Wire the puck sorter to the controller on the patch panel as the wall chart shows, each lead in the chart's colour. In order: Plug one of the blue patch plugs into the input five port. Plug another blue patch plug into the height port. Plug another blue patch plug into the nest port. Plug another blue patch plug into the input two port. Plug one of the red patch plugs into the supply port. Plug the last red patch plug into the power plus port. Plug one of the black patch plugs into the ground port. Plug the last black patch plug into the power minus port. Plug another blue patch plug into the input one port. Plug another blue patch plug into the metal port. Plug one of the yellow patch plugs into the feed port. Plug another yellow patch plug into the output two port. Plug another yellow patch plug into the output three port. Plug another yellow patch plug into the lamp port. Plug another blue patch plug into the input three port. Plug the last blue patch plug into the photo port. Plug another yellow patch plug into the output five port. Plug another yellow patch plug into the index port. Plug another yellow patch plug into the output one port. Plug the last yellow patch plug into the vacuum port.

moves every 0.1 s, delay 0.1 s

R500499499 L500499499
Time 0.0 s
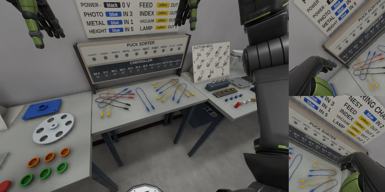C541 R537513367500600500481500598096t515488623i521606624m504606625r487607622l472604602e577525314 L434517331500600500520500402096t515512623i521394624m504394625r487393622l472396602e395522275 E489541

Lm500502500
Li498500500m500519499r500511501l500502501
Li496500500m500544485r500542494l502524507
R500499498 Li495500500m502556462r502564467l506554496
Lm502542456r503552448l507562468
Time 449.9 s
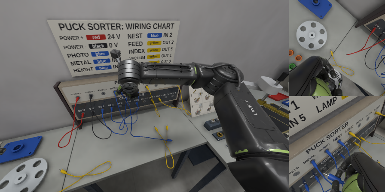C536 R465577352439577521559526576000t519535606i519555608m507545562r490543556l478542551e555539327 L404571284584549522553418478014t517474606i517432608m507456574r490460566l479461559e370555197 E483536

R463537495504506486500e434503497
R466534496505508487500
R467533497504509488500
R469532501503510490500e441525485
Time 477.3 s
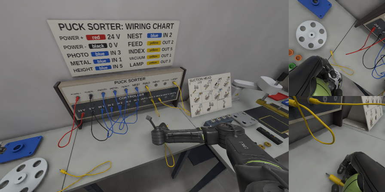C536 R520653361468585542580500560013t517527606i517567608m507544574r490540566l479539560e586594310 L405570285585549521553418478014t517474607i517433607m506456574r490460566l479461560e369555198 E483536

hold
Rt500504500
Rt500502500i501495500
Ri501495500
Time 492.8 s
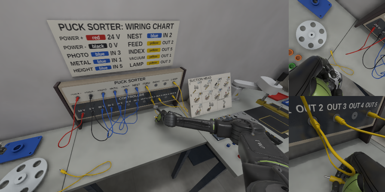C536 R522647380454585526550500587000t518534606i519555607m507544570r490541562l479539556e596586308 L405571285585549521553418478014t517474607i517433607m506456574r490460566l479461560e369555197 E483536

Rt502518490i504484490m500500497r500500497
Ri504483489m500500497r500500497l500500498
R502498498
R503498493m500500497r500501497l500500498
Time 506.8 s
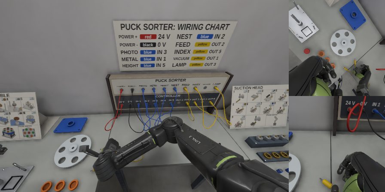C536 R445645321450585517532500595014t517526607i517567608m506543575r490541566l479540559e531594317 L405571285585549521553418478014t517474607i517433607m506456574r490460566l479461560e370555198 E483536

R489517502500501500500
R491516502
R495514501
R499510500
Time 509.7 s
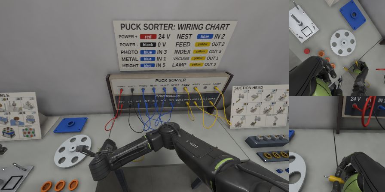C536 R440647322450585517532500595000t517534606i520556608m506544564r490541557l479541552e528598314 L405571285585549521553418478014t517474607i517433607m506456574r490460566l479461560e370555198 E483536

R500513499
R500514499t501507496r499501499
R501510499t501504498i500496498
Rt500499500i500501500r500499500
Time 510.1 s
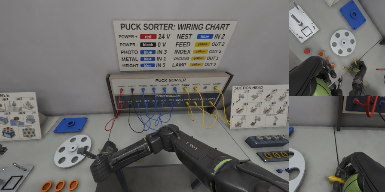C536 R440653322450585517532500595001t517534606i520556608m506544563r490543556l478542551e528600312 L405571285585549521553418478014t517474607i517433607m506456574r490460566l479461560e370555198 E483536

Rt500497501i500502500r501499500
Rt500495501i500504500
Rt499490500i499513499m500499503r500499502l500499502
Rt499488501i498513499m500499507r500499506l501498503
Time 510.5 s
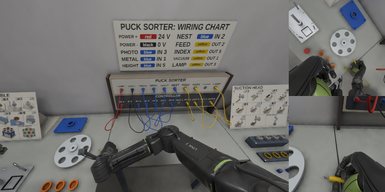C536 R440654322450585517532500595005t518532606i520559608m506544563r491542556l478542551e528601312 L405571285585549521553418478014t517474607i517433607m506456574r490460566l479461560e370555198 E483536

Rt499488501i498508499m500498507l500498506
Rt499491500i498502500m500500506
R501498499i499499500m500500505r499500502l500500503
R501494499m500501504r499500504l501500503
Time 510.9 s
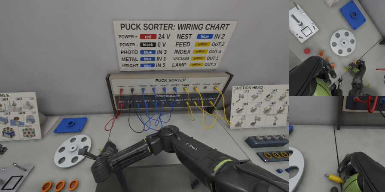C536 R440654322450585517532500595022t517519606i518570607m506543571r491541562l478539557e528600312 L405571285585549521553418478014t517474607i517433607m506456574r490460566l479461560e370555198 E483536

R502489499t500503500e499494504
R505484499t500504500i500499500e501492506
R509482497t500504500r500500501e505493506
R512481497t500504500i500499500e507494506
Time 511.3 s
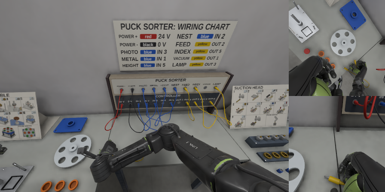C536 R441649322450585517532500595020t517521606i517569607m506544574r490541566l479539560e529598314 L405571285585549521553418478014t517474607i517433607m506456574r490460566l479461560e370555198 E483536

R512484496t500502500i500498500e507494506
R511488497t501507499i501493498m500500498r500500498l500500498
R507493498t500502499i500498499m500500499r500499500l500500499
Rt501507498i501495498m500500498r500500498l500500498
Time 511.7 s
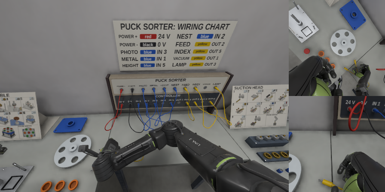C536 R446643321450585517532500595013t517526606i518565607m506544573r490540565l479539559e532596316 L405571285585549521553418478014t517474607i517433607m506456574r490460566l479461560e370555198 E483536

Rt500499501i499504502m500500501r500500501l500500501
Rr500500501
Ri499504501m500500502
Rr500500501
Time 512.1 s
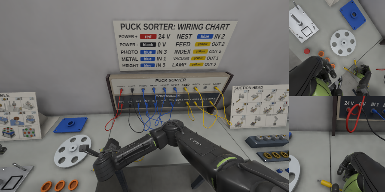C536 R446643321450585517532500595014t517527606i517567608m506544574r490540565l478539559e532596316 L405571285585549521553418478014t517474607i517433607m506456574r490460566l479461560e370555198 E483536

R500500500
R498503500500496500500
R495508501500492500500
R492514504500488500500
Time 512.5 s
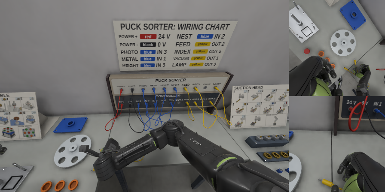C536 R444645321449585514527500596015t517526606i517568607m506543574r490540566l478539560e533596316 L405571285585549521553418478014t517474607i517433607m506456574r490460566l479461560e370555198 E483536

R490517505500486501500
R492516504500490501500
R496514502500495500500e498501499
R498511499
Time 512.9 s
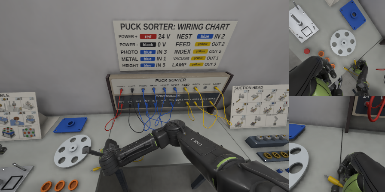C536 R441652322447585507513500599015t517526606i517568607m506544574r490540566l478539560e534597316 L405571285585549521553418478014t517474607i517433607m506456574r490460566l479461560e370555198 E483536

R499506499500499500500
hold
hold
Ri500500501
Rt500504501i500496501
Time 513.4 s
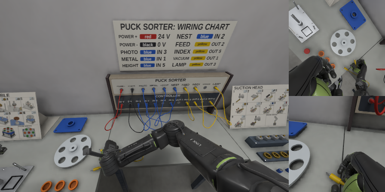C536 R440654322447585506512500599014t518526606i517567607m506544574r490540566l478539560e533597316 L405571285585549521553418478014t517474607i517433607m506456574r490460566l479461560e369555198 E483536

hold
Ri501495500
Rt500503500i501495500
Ri500495500
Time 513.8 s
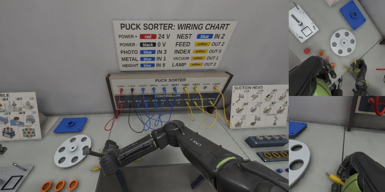C536 R440654322447585506512500599007t518531606i518562608m506543574r490540566l478539560e533597316 L405571285585549521553418478014t517474607i517433607m506456574r490460566l479461560e370555198 E483536

R502500500t499502500i500495500
R502498500t499502500i500495500
R502494499t499503500i500495500
R501489499t499501500i500499500
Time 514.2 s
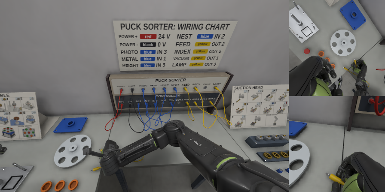C536 R440653322448585506512500599003t518532607i518557608m506543574r490540566l478539560e534597316 L405571285585549521553418478014t517474607i517433607m506456574r490460566l479461560e370555198 E483536

R501484499t500507496i501493496m500500498r500500499l500500499
R501483499t502514492i503487492m500500497r500500497l501500497
R501488500t503518490i504483489m500500497
R501495500m500500497r500500497
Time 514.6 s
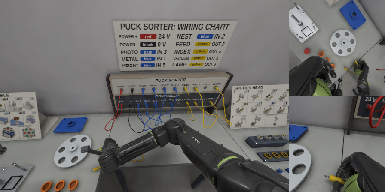C536 R440647322448585506512500599000t517535605i519556607m506544572r490540564l479539557e534595318 L405571285585549521553418478014t517474607i517433607m506456574r490460566l479461560e370555198 E483536

Rt502517491m500500497r500500497l501500498
Rt502515492i503486491m500500497l501500498
R502498498t501510495i502490494m500500497r500500497l500500498
R506494496t501507497i501492496m500500497r500500497l500500498e502496503
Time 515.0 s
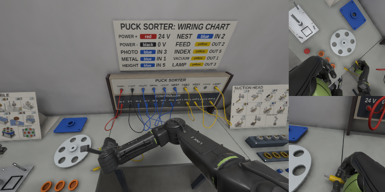C536 R440647322448585506512500599000t517535606i519556608m507544568r490540561l479539555e534595317 L405571285585549521553418478014t517474607i517433607m506456574r490460566l479461560e370555198 E483536

R511488493499500501500m500500497l500500498e506493505
R519480489498501501500m500500497r500501497l500501498
R527473485496501501500
R533467484495502500500t502509495i502491494m500501498l500501498
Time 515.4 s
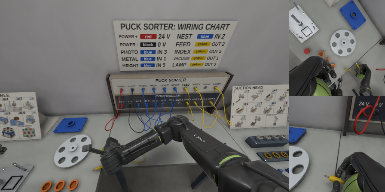C536 R448640318447584504513504599000t517535606i518556608m507544565r490540557l479540552e540592320 L405571285585549521553418478014t517474607i517433607m506456574r490460566l479461560e370555198 E483536

R536463486494502501500t502510494i503489493m500501498r500501499l500501499e525486509
R535458490491502502500t502512493i503488492l500501499e528482509
R534453495488503502500t502514492i502486491r500502499e531479509
R533449501484505503500t503516491i500485490e533478507
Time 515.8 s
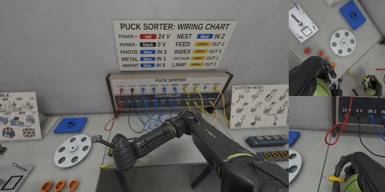C536 R463620313444583494518519597000t517535606i519556608m507545563r490542556l478541551e552585324 L405571285585549521553418478014t517474607i517433607m506456574r490460566l479461560e370555198 E483536

R533445506482505505500t503517490i504484489e538475505
R533442509481505506500e540473502
R534440510480505506500r499501500e541472499
R534440509479505506500
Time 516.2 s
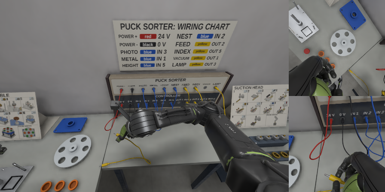C536 R475598316437575479522543588000t517535606i519556608m507545563r490543556l478541551e569574325 L405571285585549521553418478014t517474607i517433607m506456574r490460566l479461560e369555197 E483536

R534442509480505507500
R534445510484506508500
R536449512489506509500
R540455515496507510500
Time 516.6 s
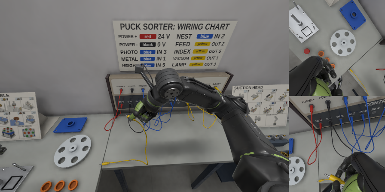C536 R489575320428562469523564573000t518535606i519556608m507545563r490543556l478541551e585566321 L405571285585549521553418478014t517474607i517433607m506456574r490460566l479461560e369555197 E483536

R544462517502509510500
R546468518507510509500
R546472518510511508500t502512494i503488492r500500499
R545473520512512508500t501507496i502492495m500501499l500501499
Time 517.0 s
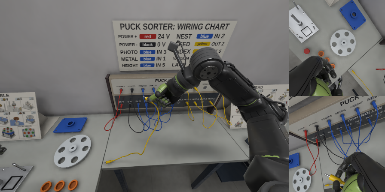C536 R507560329416553485525561575000t518535606i519556608m507545563r490543556l478541551e603563309 L405571285585549521553418478014t517474607i517433607m506456574r490460566l479461560e369555197 E483536

R544473521512512507500t501507497
R545473521512512507500i502492496
R545475520512513506500
R545482518510514503500
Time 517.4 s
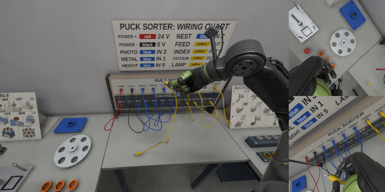C536 R526549339411545510534550579001t518535606i520556608m507546562r490543555l478542550e618559291 L405571285585549521553418478014t517474607i517433607m506456574r490460566l479461560e369555198 E483536

R542493516508514500500
R536512514504514495500
R530531511499513489500t501508496i500491495m500499501l501500501
R526547511494513485500t501510495i501490494
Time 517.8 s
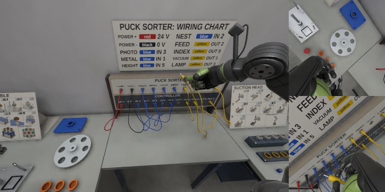C536 R542554347418550530553542574001t518535606i519556608m507545562r490543555l478542550e625555277 L404571285585549521553418477014t517474607i517433607m506456574r490460566l479461560e369555198 E483536

R524556511490514483500t502512493i502488492
R524560510489513482500t502514492i503487491
R524560509489512483500t502515491i502485489
R522559512490513484500t502517490i503484488
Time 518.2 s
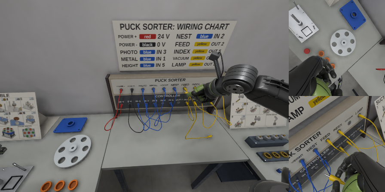C536 R553580352440572534575536556000t518535606i519556608m507545563r490543555l478542551e624557280 L405571285585549521553418478014t517474607i517433607m506456574r490460566l479461560e369555198 E483536

R519558517491514486500
R514558523495515489500i503484489e486523526
R510556527498516492500e484526525
R505550530502517494500
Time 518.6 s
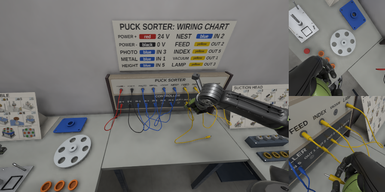C536 R560605361460583538590526536000t518535606i519556608m507545563r490543555l478542551e618567290 L405571285585549521553418478014t517474607i517433607m506456574r490460566l479461560e369555198 E483536

R501543530503517496500
R499530530503515498500
R499518530503513499500
R499509527502511499500
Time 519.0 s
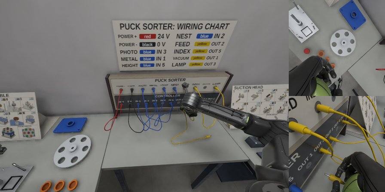C536 R561619375473583548596522516000t518535606i519556608m507545563r490543555l478542551e608578300 L405571285585549521553418478014t517474607i517433607m506456574r490460566l479461560e369555197 E483536

R498503523501509499500
R499500517501507500500t502514492i503486490
R500500510501505500500t502510495i502490493m500501499l500500499
R500499504t501508496i502491495
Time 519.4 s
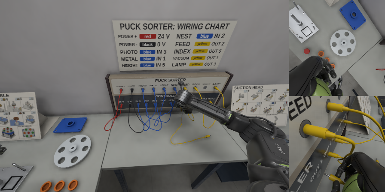C536 R561620383479583552598521506000t518535606i519556608m507545563r490543555l478542551e602582305 L405571285585549521553418478014t517474607i517433607m506456574r490460566l479461560e369555197 E483536

hold
R501498499
Rm500500501l500500501
hold
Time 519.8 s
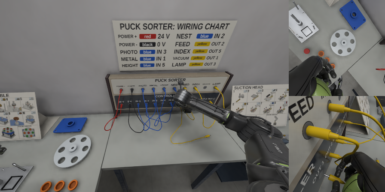C536 R561620383479583552598521506001t518535606i521556608m507546562r490543555l478542550e601582305 L405571285585549521553418478014t517474607i517433607m506456574r490460566l479461560e369555197 E483536

hold
R500502500
R500504501
R500505501
R500504501
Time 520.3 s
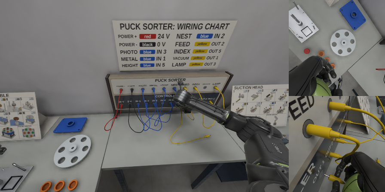C536 R561622384479583552598521506001t518535606i521556608m507546563r490543555l477542551e601583305 L405571285585549521553418478014t517474607i517433607m506456574r490460566l479461560e369555197 E483536

R500502500
hold
hold
hold
hold
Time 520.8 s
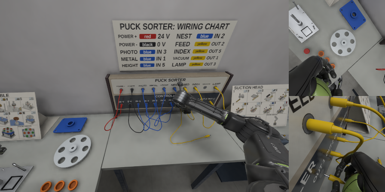C536 R561623384479583552598521506001t518535606i521556608m507546563r490543555l477542551e601583305 L405571285585549521553418478014t517474607i517433607m506456574r490460566l479461560e369555197 E483536

R500499499
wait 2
R500499500
R500498502
R500498504
R500498504
R501498504
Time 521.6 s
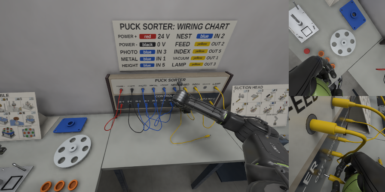C536 R560622385479583552598521506001t518535606i521556608m507546563r490543555l477542551e600583306 L405571285585549521553418478014t517474607i517433607m506456574r490460566l479461560e369555197 E483536

R501496503500501500500
R501494502500503500500t501510495i500489494
R501492502500504500500t502512494i501488492
R500493503499504500500t503514493i502486491
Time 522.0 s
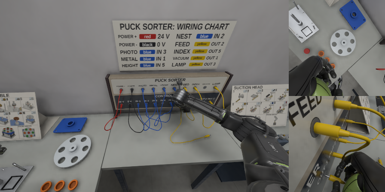C536 R560621386481583552598521503001t516535606i519556609m507546563r490543555l477542551e598583308 L405571285585549521553418478014t517474607i517433607m506456574r490460566l479461560e369555198 E483536

R501494503499503500500t503516492i503484490
R501495502500502500500t503517490i504483488
Rt503518490i504482488
R501498501i504481487
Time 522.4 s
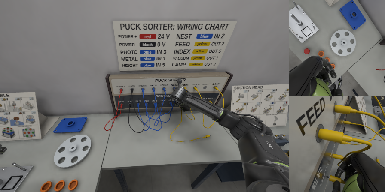C536 R561620387483584552598521499001t516535606i519556609m507546563r490543555l477542551e597583309 L405571285585549521553418478014t517474607i517433607m506456574r490460566l479461560e369555198 E483536

Rt504518489
R501498501
R501497504
R501496507
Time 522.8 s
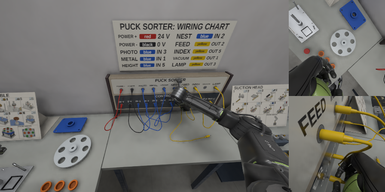C536 R561620387483584552598521499001t516535606i518556609m507546563r490543555l477542551e597583309 L405571285585549521553418478014t517474607i517433607m506456574r490460566l479461560e369555198 E483536

R501495509
R501496510e497495504
R500497510
R499499508
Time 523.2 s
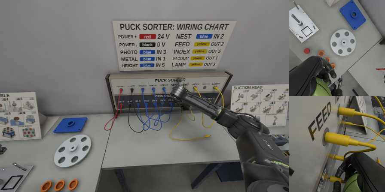C536 R561619390483584552598521499001t515535606i518556609m507546563r490543555l477542551e595582311 L405571285585549522553418477014t517474607i517433607m506456574r490460566l479461560e369555198 E483536

R501500507
R502499508501499501500
R502498509
R501497509
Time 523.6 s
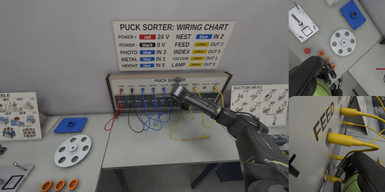C536 R561619391482584552598521500001t514535606i518556610m507546563r490543555l477542551e595582312 L405571285585549522553418477014t517474607i517433607m506456574r490460566l479461560e369555199 E483536

R501498509
R501499508
R501499504
R501499500
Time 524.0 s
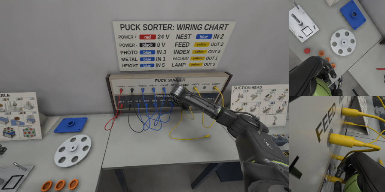C536 R561619390482584552598521500000t514536606i518556610m507546563r490543555l477542551e595582311 L405571285585549522553418477014t517474607i517433607m506456574r490460566l479461560e369555198 E483536

R501499499
hold
hold
hold
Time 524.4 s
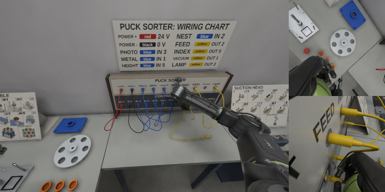C536 R561619389482583552598521500001t514535606i518556610m507546563r490543555l477542551e596582310 L405571285585549521553418478014t517474607i517433607m506456574r490460566l479461560e369555198 E483536

R501499499
R501499498
hold
R501499499t505516491i504483488
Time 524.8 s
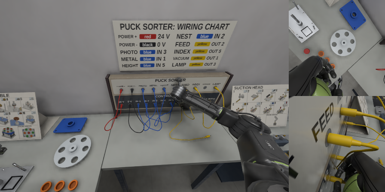C536 R561619389482583552598521500001t515535606i518556610m507546563r490543555l477542551e596582309 L405571285585549521553418478014t517474607i517433607m506456574r490460566l479461560e369555197 E483536

Rt504511495i503489492m500499502r500499502l501499502
Rt503501499i501501496m500499506r500498506l501499503
Rt502493501i498510498m500498508r500499506l501497507
R501498501t501492501i494511498m500500507r500498508l501498504
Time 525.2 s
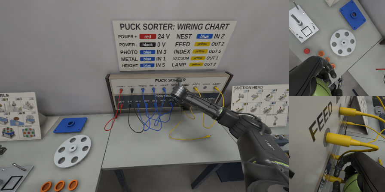C536 R561619389482583552598521500002t517534606i521558607m507544568r490541560l478541554e596582310 L405571285585549521553418478014t517474607i517433607m506456574r490460566l479461560e369555197 E483536

Rt500490502i496510500m500500506
Rt500496500i499504500l500500502
hold
Ri500500501r500500501
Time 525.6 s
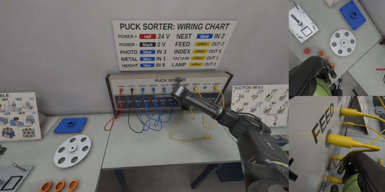C536 R561619389482583552598521500015t517526607i517567607m507544574r490540565l478539558e596582309 L405571285585549521553418478014t517474607i517433607m506456574r490460566l479461560e369555197 E483536

R501497498l501500501
R502494495t499498499i499502500l501500501
R503487488
R504482480t500497500i500503500
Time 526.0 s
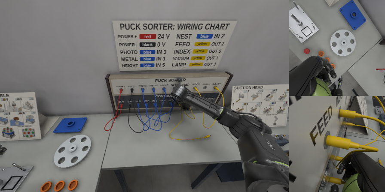C536 R561617387482583552598521500016t517525606i517569608m507544574r490540566l479539559e598581308 L405571285585549521553418478014t517474607i517433607m506456574r490460566l479461560e369555197 E483536

R504476471500497502500
R503471463500493505500t500499500
R500466456499486511500
R496464452497479516500t500501500i500499500
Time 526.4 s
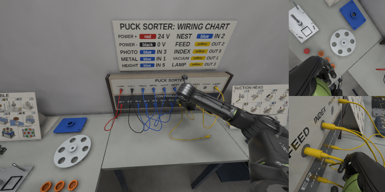C536 R562607375474582551596526507019t517523606i517571608m507544574r490540566l479539559e610575300 L405571285585549521553418478014t517474607i517433607m506456574r490460566l479461560e369555197 E483536

R492461450495473520500t500503500i500497499m500499499r500500499l500500499
R487459450492469523500t500501500i500499499m500499500r500501500l500500501
R484457451489467523500t500504499i500496499m500500499r500500499l500500499
R483458453487467522500t500501500i500499500m500500501r500500501l500500501
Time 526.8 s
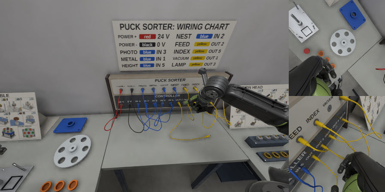C536 R556591353436572526575554538016t517525606i517569607m507543574r490540566l479539559e624557279 L404571285585549521553418477014t517474607i517433607m506456574r490460566l479461560e369555198 E483536

R484460456486469520500t500502499i500497499m499500500r500500499l500500499
R487464461486471517500t500500501i500500501m500500501r500500501l500500501
R490472471489478512500t500501500i500498500r500500499l501500500
R493481481492485508500t500499501i500501501r500500501
